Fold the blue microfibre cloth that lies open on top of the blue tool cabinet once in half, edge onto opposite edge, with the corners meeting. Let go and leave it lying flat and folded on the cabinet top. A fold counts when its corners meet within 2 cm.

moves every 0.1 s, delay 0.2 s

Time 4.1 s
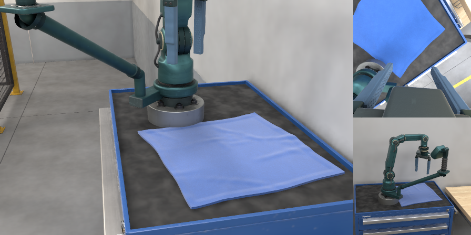C523 R504542419500600500445500417080

hold
R504502505500497500500
R510505512500493499494
R519510522500487498500
R526515530500482497495
R531520536500479497500
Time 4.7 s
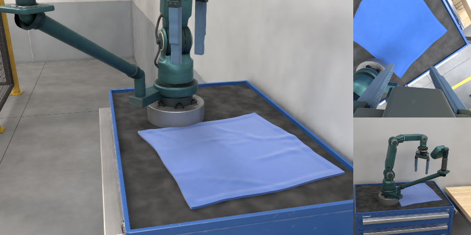C523 R507544422501600500450500413074

R533523540500478497495
R535526542500477497500
R536529544500477497496
R536532545500477496500
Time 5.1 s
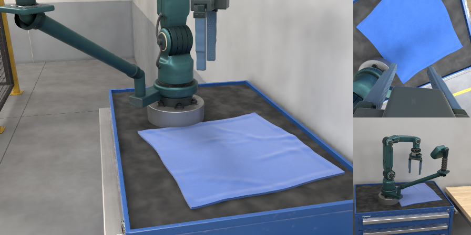C523 R517551434504600500473501404064

R536534545500478496495
R536535545501479496500
R536536545501480497495
R535538545501481497500
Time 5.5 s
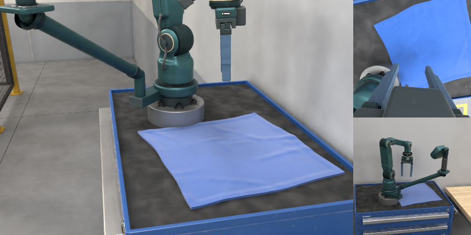C523 R529562449507600500499500400055

R534539545500482497496
R533541544501483497500
R532542543501484497500
R529540539501487497500
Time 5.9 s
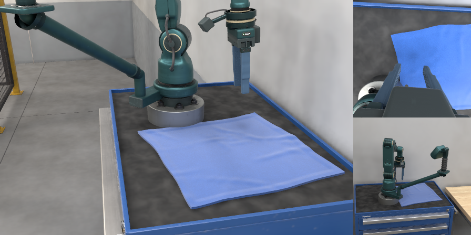C523 R540573462509600502518500402046

R524536533501490498500
R517526523501493498500
R509515513501496499503
hold
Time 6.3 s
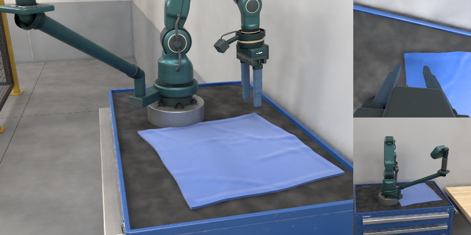C523 R549586474510599503532500405046

R501502502500500499495
hold
hold
hold
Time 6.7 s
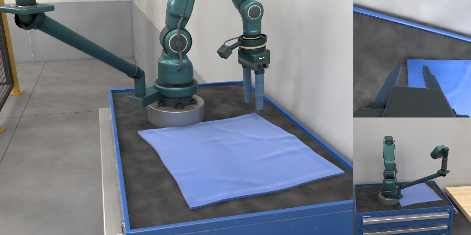C523 R550588476511599504534500406044

hold
R500509499500500500489
R499517499500500500488
R499521499
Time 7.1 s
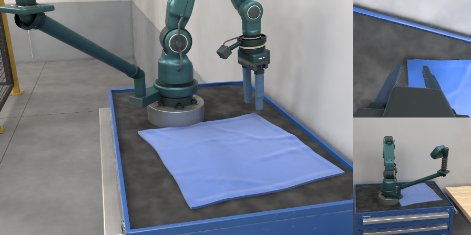C523 R550589476512599504534500406033

R500517500
R501512500
R501507500500500500490
hold
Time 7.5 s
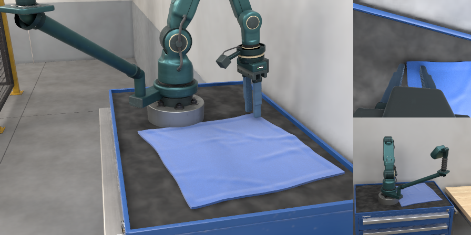C523 R550595476511599504534500406032

R501501499500500500490
R501501498
R502501497501500500494
R502502496501500500494
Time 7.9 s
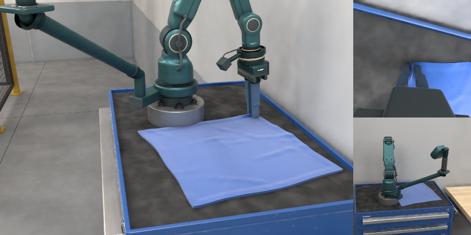C523 R550596476511599504534499406012

hold
R501501497
hold
R500497498500500500490
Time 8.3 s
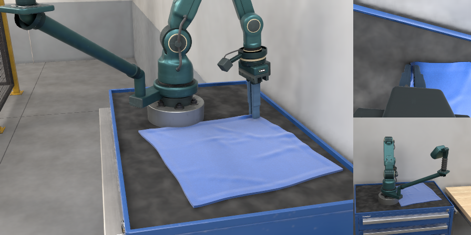C523 R551596474512599505534500406005

R500491498
R501480496
R502472494
R502476495
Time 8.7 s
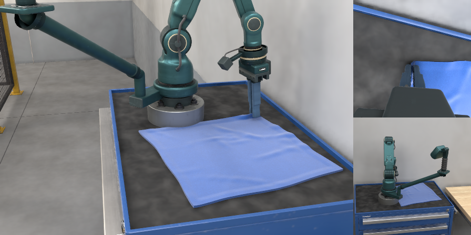C523 R551594474512599505534500406004

hold
hold
hold
hold
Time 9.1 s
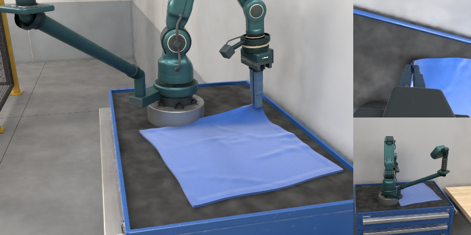C523 R551587472512599504534500406004

R503488495
R505475488
R510462476
R514457466
R518459455
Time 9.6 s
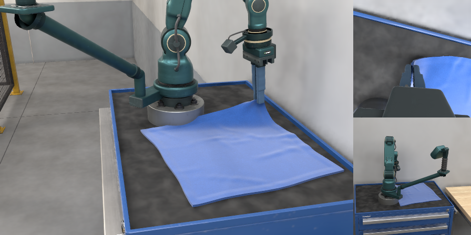C523 R553581469512599505534501406004

R520465448
R522475443
R524483439
R525493437
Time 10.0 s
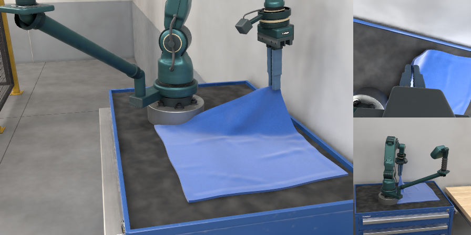C523 R558569456512599505534501406004

R525502436
R525512438
R524521439
R523531443
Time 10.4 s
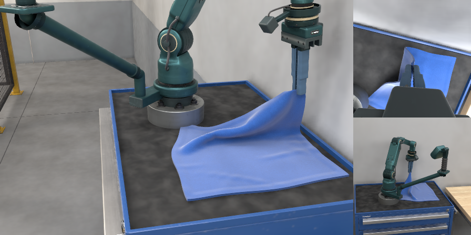C523 R567567433511599505534501406004

R521538448
R517540459
R512537470
R507526482
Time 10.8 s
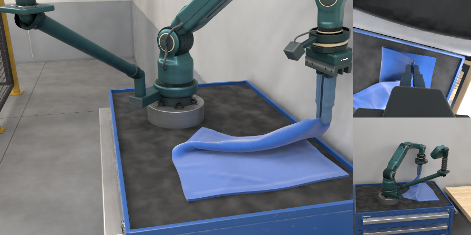C523 R574578416511599505534501406004

R504515491499500500500
hold
hold
hold
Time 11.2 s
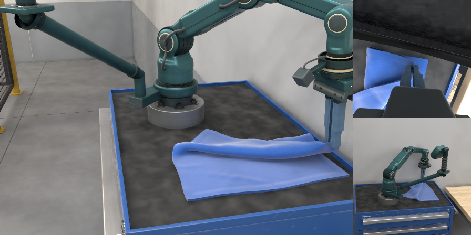C523 R576584411511599504534500406004

hold
R503504497
R506509494
R509517492
R509523491
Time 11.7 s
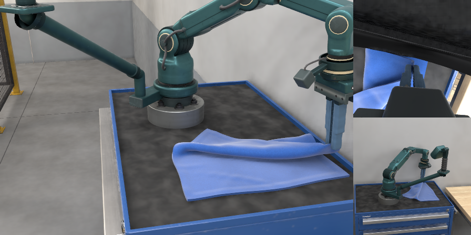C523 R577585410511599504534500406004

R507522493
R504517495500500500516
hold
hold
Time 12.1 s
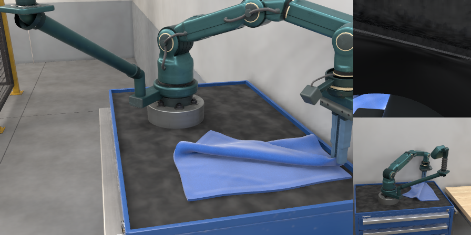C523 R579592408511599504534500406012

hold
R500498500
R499487501
R497474503500501500506
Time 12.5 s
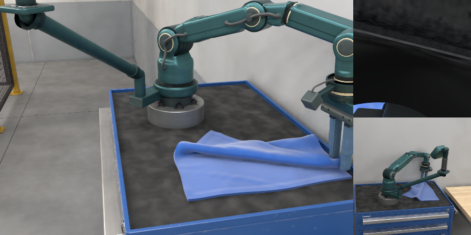C523 R579593408511599504534500406020

R490464509500506502500
R482461515500512504507
R475468521501518506500
R472477523501520506503
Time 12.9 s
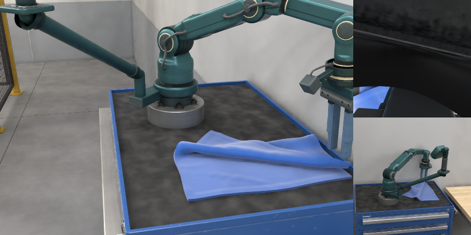C523 R577583410510599504529501404031

R468487524502522507500
R466494524502522507500
R463498525502522508500
R462500525501522508505
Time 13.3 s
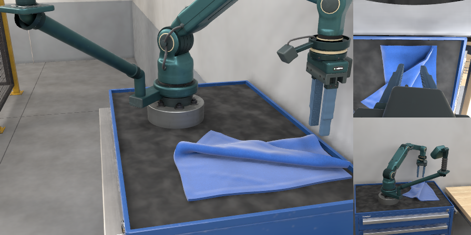C523 R568577417504600503508503400034

R460501526501522508500
R459502527502522508500
R458503528502522508500
R456503529502522508505
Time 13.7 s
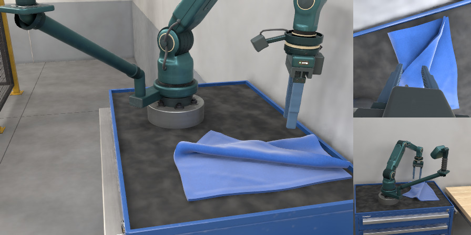C523 R556577425497600504482504402039

R454504530502522508500
R451506532502522507500
R450513534501521507500
R452521535501519507500
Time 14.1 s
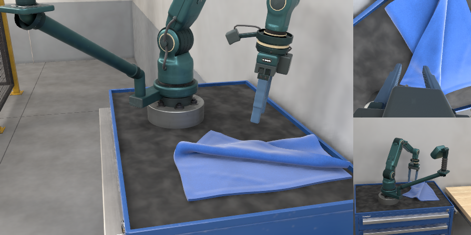C523 R541578435490599508458503409044

R459526532501515506500
R468525527501511504500
R480517517501507503500
R490509509
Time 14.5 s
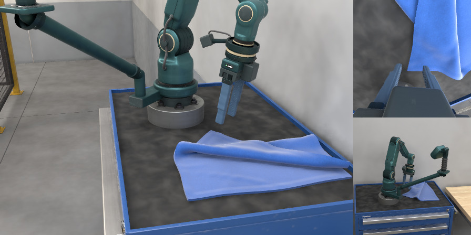C523 R526585446486598511440500420044

hold
hold
hold
R501509497500499500489
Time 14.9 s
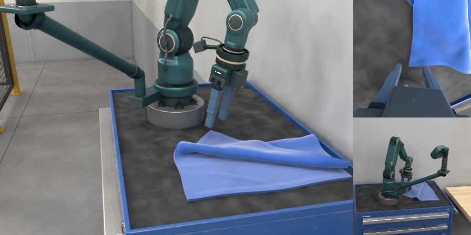C523 R522588449485598513436500423044

R502517495500499500488
R501520496
R500517498500499500500
R499512500
R499507500500500499490
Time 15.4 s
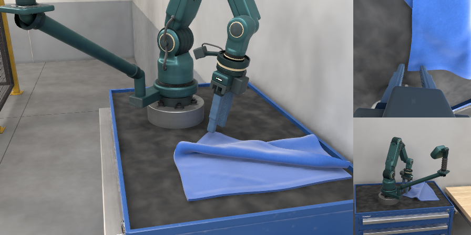C523 R523593448484598513437500423032

R499503499
R498502499500500500490
R498502498
R497501498500500500494
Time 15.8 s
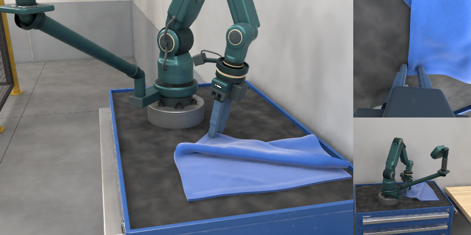C523 R522595448485598513437500423021

R497501497500500500494
R497501497
hold
R498501498
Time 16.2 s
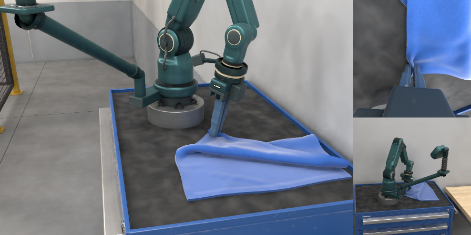C523 R522595447485598512437500423005

R499497499500500500490
R498491498
R498480497
R496472495
